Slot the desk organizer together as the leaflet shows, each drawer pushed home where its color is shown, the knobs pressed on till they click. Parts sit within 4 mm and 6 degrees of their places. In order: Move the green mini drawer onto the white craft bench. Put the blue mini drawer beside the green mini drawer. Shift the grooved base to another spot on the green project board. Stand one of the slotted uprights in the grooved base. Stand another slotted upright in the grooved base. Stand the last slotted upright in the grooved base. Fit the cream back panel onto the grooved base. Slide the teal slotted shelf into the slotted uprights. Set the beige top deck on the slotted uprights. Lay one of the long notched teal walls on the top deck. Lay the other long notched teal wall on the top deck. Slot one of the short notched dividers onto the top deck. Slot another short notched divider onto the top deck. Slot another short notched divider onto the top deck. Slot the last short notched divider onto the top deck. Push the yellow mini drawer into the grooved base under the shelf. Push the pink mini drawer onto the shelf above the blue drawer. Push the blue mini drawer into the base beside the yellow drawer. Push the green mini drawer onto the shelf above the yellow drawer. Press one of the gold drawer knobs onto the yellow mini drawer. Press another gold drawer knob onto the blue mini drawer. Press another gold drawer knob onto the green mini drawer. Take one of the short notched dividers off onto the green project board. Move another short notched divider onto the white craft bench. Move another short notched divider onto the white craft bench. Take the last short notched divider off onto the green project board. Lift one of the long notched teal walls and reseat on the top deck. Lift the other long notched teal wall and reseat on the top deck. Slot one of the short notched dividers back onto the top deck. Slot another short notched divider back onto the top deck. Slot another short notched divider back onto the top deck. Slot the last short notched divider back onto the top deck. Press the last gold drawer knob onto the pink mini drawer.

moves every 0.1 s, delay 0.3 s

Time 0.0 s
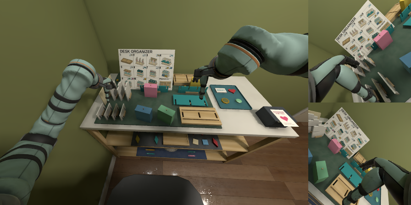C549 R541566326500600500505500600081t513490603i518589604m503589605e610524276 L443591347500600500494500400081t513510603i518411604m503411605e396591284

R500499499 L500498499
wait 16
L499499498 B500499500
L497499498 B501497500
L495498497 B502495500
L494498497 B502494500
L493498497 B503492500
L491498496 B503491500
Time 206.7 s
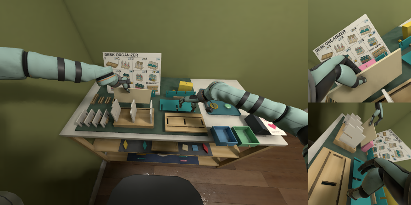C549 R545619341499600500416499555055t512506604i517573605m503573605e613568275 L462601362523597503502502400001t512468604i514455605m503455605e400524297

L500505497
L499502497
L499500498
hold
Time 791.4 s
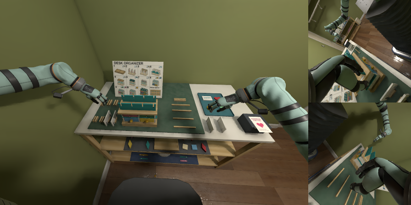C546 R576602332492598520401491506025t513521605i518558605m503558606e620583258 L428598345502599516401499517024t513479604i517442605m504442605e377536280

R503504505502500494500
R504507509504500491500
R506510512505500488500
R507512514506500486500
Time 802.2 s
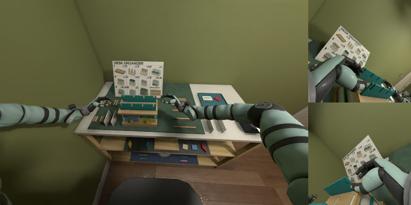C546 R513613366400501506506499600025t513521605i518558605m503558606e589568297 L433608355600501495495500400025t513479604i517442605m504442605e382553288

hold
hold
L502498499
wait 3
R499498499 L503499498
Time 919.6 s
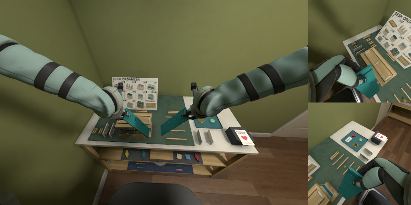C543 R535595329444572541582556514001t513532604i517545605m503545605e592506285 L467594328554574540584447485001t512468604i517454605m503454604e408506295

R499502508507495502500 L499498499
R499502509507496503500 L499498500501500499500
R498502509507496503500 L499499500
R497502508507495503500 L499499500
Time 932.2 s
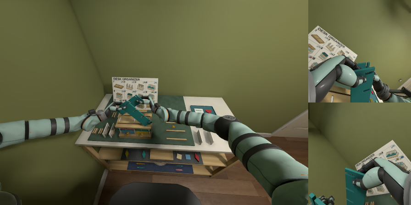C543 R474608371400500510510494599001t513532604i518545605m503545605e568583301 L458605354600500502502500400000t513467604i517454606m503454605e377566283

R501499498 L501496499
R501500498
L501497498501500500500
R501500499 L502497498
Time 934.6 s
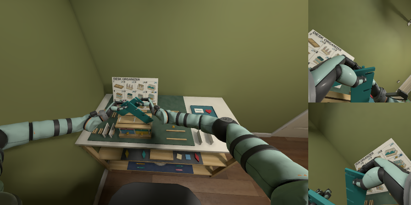C543 R474611370400500510510494599001t513532604i518545605m503545605e566585301 L459604354600499502502509400000t513467604i518454606m503454605e378568283

hold
L502498499500499500500
hold
L501499498
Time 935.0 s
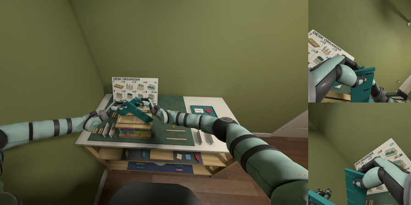C543 R474611370400500510510494599001t512532604i518545605m504545605e566585301 L460604354600499502502509400000t513468604i518455605m503455604e378568283

L501499498499500500500
hold
L502499498
L502499498500499500500
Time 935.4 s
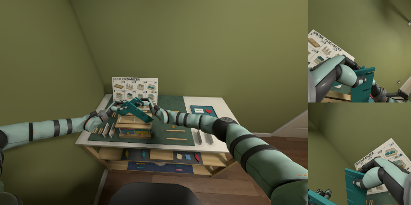C543 R474611370400500510510494599001t512532604i518545605m504545605e566585301 L460604354600499503503509400000t513468604i518455605m503455604e378569283

hold
L501499499499500500500
L501500499
L500500499
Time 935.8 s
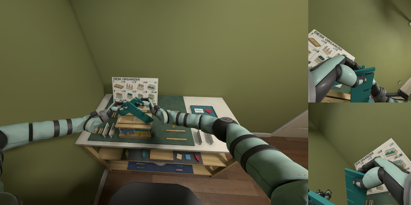C543 R474611370400500510510494599001t512532604i518545605m504545605e566585301 L460604354600499504504508400000t513468604i518455605m503455604e378569283

hold
L501500499
Rt502513495
hold
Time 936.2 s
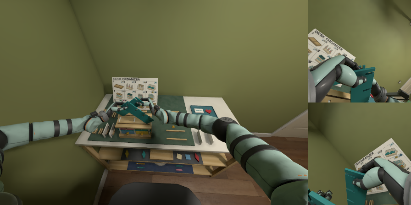C543 R474611370400500510510494599001t512532604i518545605m504545605e566585301 L460605354600499503503507400000t513468604i518455605m503455604e378569283

L502499499
L502500499
L501500498
L501500498
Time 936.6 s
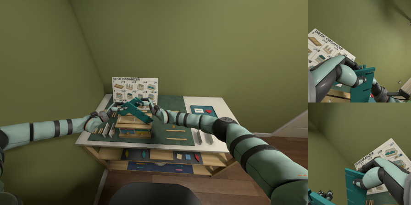C543 R474611370400500510510494599001t513532604i518545605m504545605e566585301 L460605354600499503503507400000t513468604i518455605m503455604e378569283

L501500498
L501500498
hold
L501499499
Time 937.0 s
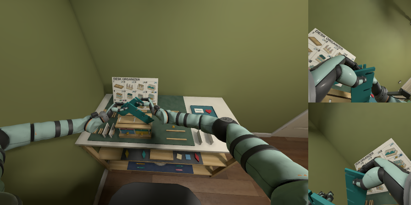C543 R474611370400500510510494599001t513532604i518545605m504545605e566585301 L460606354600499503503507400000t513468604i518455605m503455604e379570283

hold
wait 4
R502499499
L500499498
R501499498 L499500498
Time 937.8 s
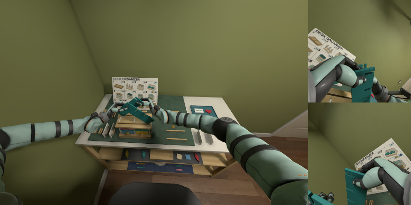C543 R474611370400500510510494599001t513532604i518545605m504545605e566585301 L460607354600499503503507400000t513468604i518455605m503455604e379570283

R502500498 L498500499
R503500498 L498501499
R504500498 L497502499
R504500498 L497502499
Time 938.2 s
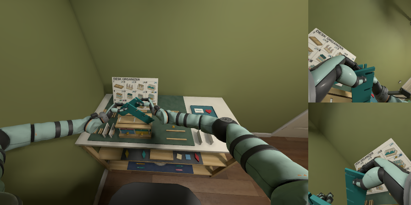C543 R474612370400500510510494599001t513532604i518545605m504545605e566585301 L459607354600499503503507400000t513468604i518455605m503455604e379570283

R503500499 L497502499
R503501499 L497502499499500500500
R503501499 L497501499
R504500498 L498501499
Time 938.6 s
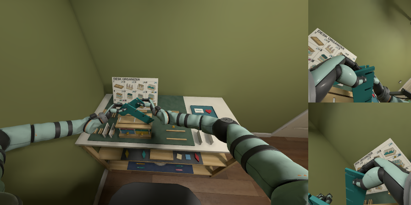C543 R475613370400500510510494599001t513532604i518545605m504545605e567586300 L457609354600499503503507400000t513468604i518455605m503455605e379570283

R504500498 L498502499
R503501499 L497502499
R503501499 L497502499
R503500499 L497502499
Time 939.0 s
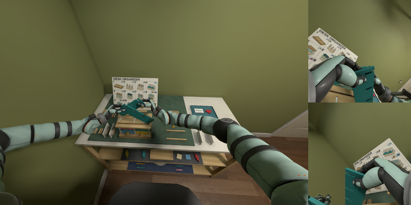C543 R476614370400500510510494599001t513532604i518545605m504545605e567586300 L455610354600499503503506400000t513468604i518455605m503455605e378570283

R503500499 L497502499
R503501498 L497502499t500486495i499510496
R503501498 L498502499
R503500499 L498502499
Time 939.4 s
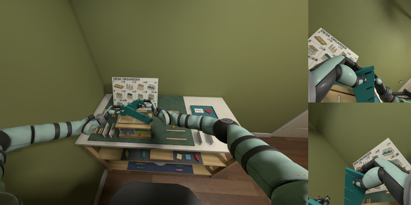C543 R477615370400500510510494599001t513532604i518545605m504546605e567586300 L454612355600499503503506400000t513468604i518455605m503455605e378571283

R503501499 L497502498
R503501499 L497502498499500501500
R503501498 L498502499
R503501498 L498502499
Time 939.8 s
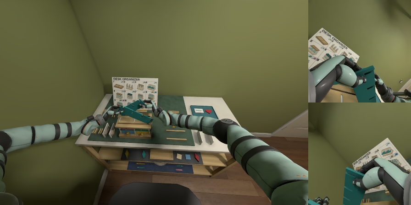C543 R478616370400500510510494599001t513532604i518545605m504546605e567587300 L452613355600499503503506400001t512468604i517455605m503455605e379572283

R502501498 L497502499
R502501499 L497502499
R503501499 L498502499
R503501499 L498502499
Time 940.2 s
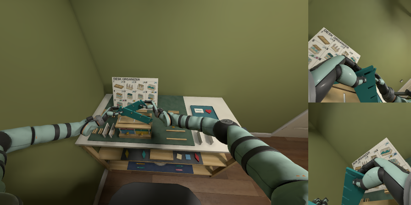C543 R479617370400500510510494599001t513532604i518545605m504546605e567587300 L450615355600500503503505400001t512468604i517455605m503455605e379572282

R503501499 L498502499
R503501499 L498501499
R503500498 L498501499
R502500498 L499501499499500500500
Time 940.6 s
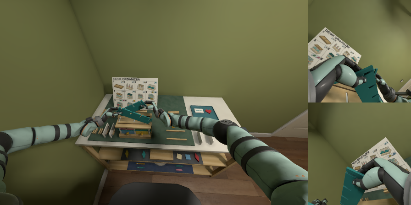C543 R480619370400499510510494599001t513532604i518545605m504546605e567588299 L449617355600500503503505400001t512468604i517455605m503455605e379573282

R501500498 L499500499
R501500498
hold
L501499499
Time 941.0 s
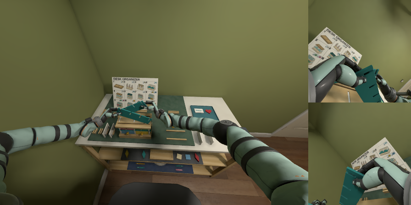C543 R481619370400499510510494599001t513532604i518545605m504546605e567588299 L448618355600499503503505400001t512468604i517455605m503455605e379573282

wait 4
L501497499
hold
hold
L501498498500501500500
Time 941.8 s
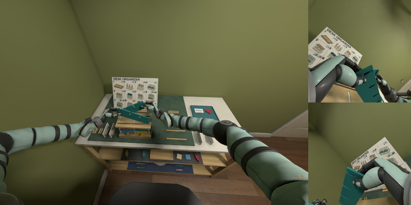C543 R481620370400500510510494599001t513532604i518545605m504546605e567588299 L447618355600499503503504400001t512468604i517455605m503455605e379573282

hold
hold
L501498499501501500500
hold
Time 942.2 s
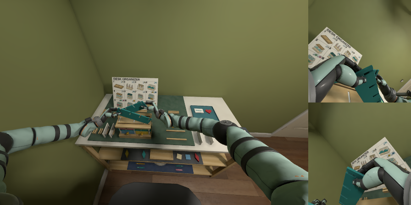C543 R481620370400500510510494599001t513532604i518545605m504546605e567588299 L447618355600499503503504400001t512468604i517455605m503455605e379573282

L501498499500501500500
hold
L501498499500501501500
hold
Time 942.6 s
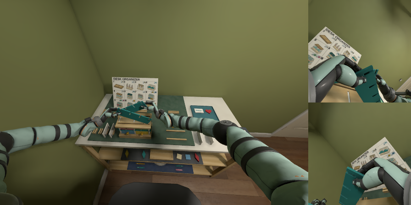C543 R481620370400500510510494599001t513532604i518545605m504546605e567588299 L447618355600499502502505400001t512468604i517455605m503455605e379573283

L501498499500501500500t502485494i500508496
hold
L501498499500501500500
hold
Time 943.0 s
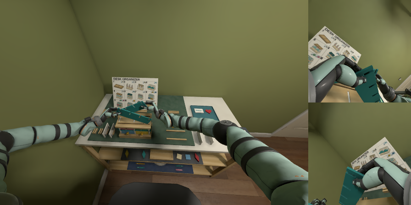C543 R481620370400500510510494599001t513532604i518545605m504546605e567588299 L447618355600500500500505400001t512468604i517455605m503455605e379573283

L501498499500501500500
hold
L501497499500501500500
hold
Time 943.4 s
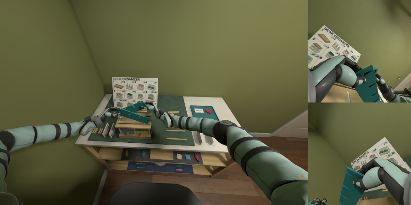C543 R481620370400500510510494599001t513532604i518545605m504546605e567588299 L447618355600499499499504400000t512468604i517455605m503454605e380573283

hold
hold
hold
hold
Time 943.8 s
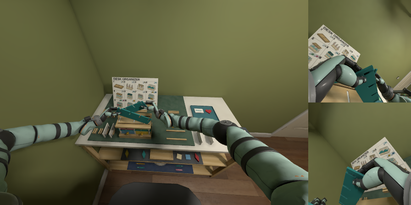C543 R481620370400500510510494599001t513532604i518545605m504546605e567588299 L447617355600499498498504400000t512468604i517455605m503454605e380572284

Rt503513495m500495497
L500498499499500501500
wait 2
L500499499
L500498499499500500500
hold
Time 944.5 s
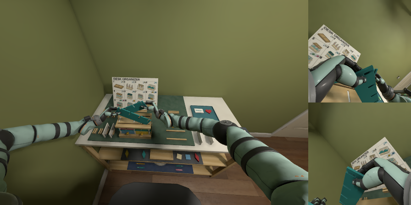C543 R481620370400500510510494599001t514532604i518545605m504545605e567588299 L447617355600500498498503400001t512468604i517455605m503455605e380572284

L500498498
hold
L500498499499500500500
L500497499
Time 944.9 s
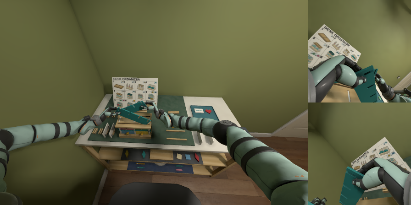C543 R481620370400500510510494599001t514532604i518545605m504545605e567588299 L447617355600500498498502400001t512468604i517455605m503455605e379572284

Rt501514495i500492497m500496498
hold
L500498499499500500500
hold
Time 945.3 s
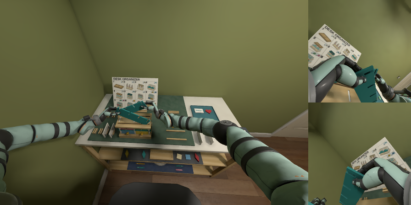C543 R481620370400500510510494599001t514532604i518545605m504545605e567588299 L446617355600500498498501400001t512468604i517455605m503454605e379571284

L500498499
hold
hold
hold
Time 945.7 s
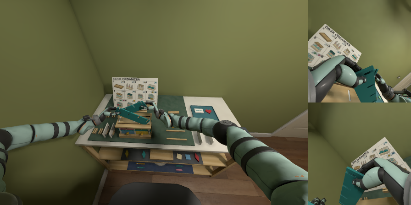C543 R481620370400500510510494599001t513532604i519545605m503545605e567588299 L446617355600499498498500400001t512468604i517455605m503454605e379571284

hold
R502498499 L500499499
R502499499
R502500499 L499500498
R503501498 L499501498
R503502498 L499502499
R503502499 L498503499
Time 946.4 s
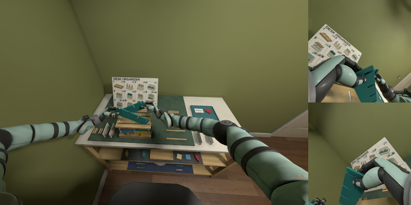C543 R481620370400500510510494599001t513532604i519545605m503545605e567588299 L445617355600500498498500400001t512468604i517455605m503455605e379571284

R503502499 L498503499
R503502498 L498503499t503485494m501506497
R503502498499501500500 L498502499
R504502499 L499502498
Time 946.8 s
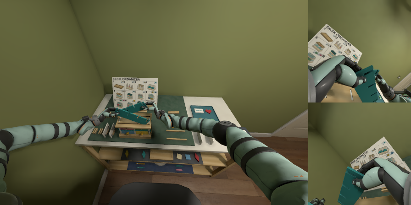C543 R482621370400500510510494599001t513532604i519545605m503545605e567589299 L444619355600499498498500400001t512468604i517455605m503454605e379572284

R504502499 L499503498
R504502499 L499503499
R503502499 L499503499
R503502499 L499503499
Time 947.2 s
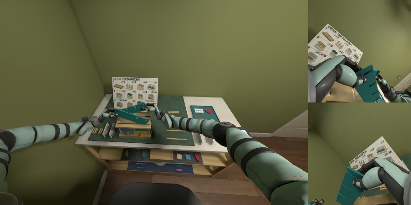C543 R483623370401499510510495599001t513532604i519545605m503546605e567589298 L443621355600499498498500400000t513468604i517455605m504455605e380573284

R503503498 L498503499
R503503498 L498503499
R502503498499500500500 L499503499
R502503498 L499503499
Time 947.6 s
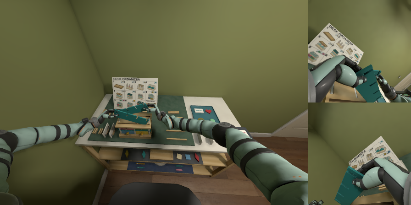C543 R484625371401500510510495599001t513532604i519545605m503546605e567590298 L442623355600499498498500400000t513468604i517455605m504454605e381575284

R503503498 L498503499
R503503498 L499504499
R503503499 L500504498
R503502499 L499503498
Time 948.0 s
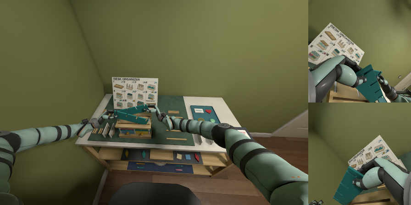C543 R484627370401499510510496599001t513532604i519545605m503546605e566591298 L441625355600499498498500400000t513468604i517455605m504454605e381576284

R502502498 L499503499
R502502498499500500500 L500504499
R503503499 L499504499
R503503499 L500503499
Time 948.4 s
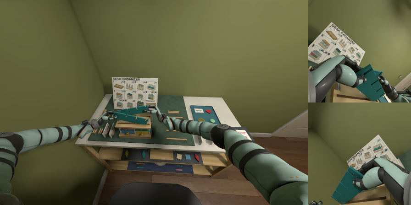C543 R485629370401499510510496599001t513532604i519545605m503546605e566592297 L440628355600499498498501400000t513468604i517455605m504454605e382578284

R503502499 L500503499
R502502499 L500503499
R502501498 L500502499
R502500498 L500501499
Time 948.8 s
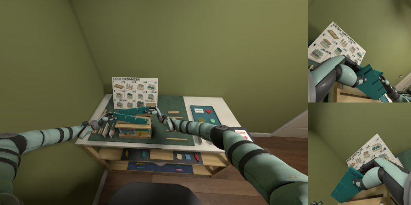C543 R486631370401499510510497599001t513532604i519545605m503546605e565592297 L439630355600499498498500400000t513468604i517455605m504454605e383580284

L500500499
R501499499
hold
hold
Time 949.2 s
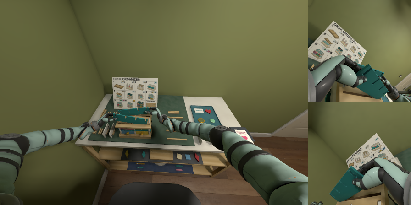C543 R486632370401499510510497599001t513532604i519545605m503546605e564593297 L438632355600499498498500400000t513468604i517455605m504454605e384581284

R501498498
L502498499
L503498499
L503498499
L503498499
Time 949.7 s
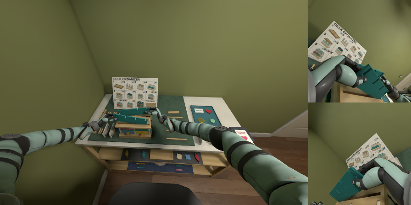C543 R487633370401500510510497599001t513532604i519545605m503546605e564593296 L438632356600499498498500400000t513468604i517455605m504454605e384581284

L504498499
L504498498
L503498498
L503498499
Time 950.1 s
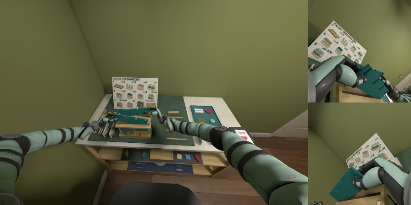C543 R487633370401500510510497599001t513532604i519545605m503546605e564593296 L439632356600499498498500400000t513468604i517455605m504454605e384581285

L504498499
L504498498
L503498498
L503499499
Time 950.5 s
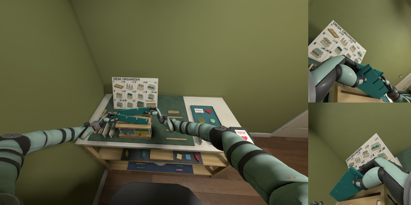C543 R487633370401500510510497599001t513532604i519545605m503546605e564593296 L440632356600499498498500400000t513468604i517455605m504454605e384581285

L504499499
L504498498
L503498498
L503498499
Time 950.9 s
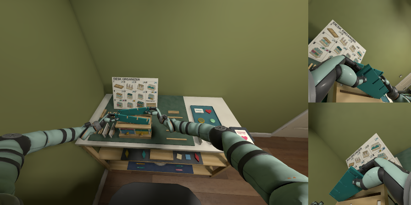C543 R487633370401500510510497599001t513532604i519545605m503546605e564593296 L441632355600499498498500400000t513468604i517455605m504454605e384581285

Lt501485494i499508498
hold
hold
hold
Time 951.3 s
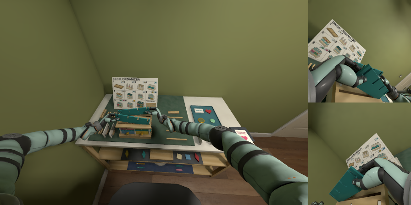C543 R487633370401500510510497599001t513532604i519545605m503546605e564593296 L442632355600499498498500400000t513468604i517455605m504454605e385582285

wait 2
R501499498 L501499498
hold
R501500499 L501499499
R501500499 L501500499
R501500499 L501501499501500500500
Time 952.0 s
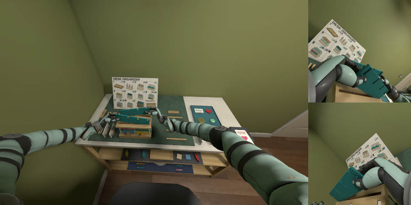C543 R487633370401500510510497599001t513532604i519545605m503546605e564593296 L442632355600499498498500400001t513468604i517455606m504454605e385582285

R501500499 L501501499
R501500498 L501501499
R501501498 L501501499
L501501499
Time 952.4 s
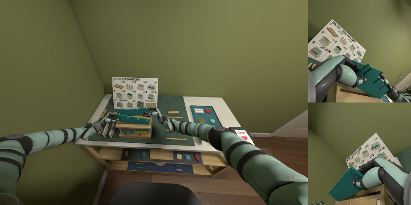C543 R487634370401499510510497599001t513532604i519545605m503546605e563594296 L442633355600499498498501400001t513468604i517455606m504454605e385582285

R501500499
R501501499 L501500499
R501501498 L501501499501500501500
R501501498 L501502498t500485494i500509496
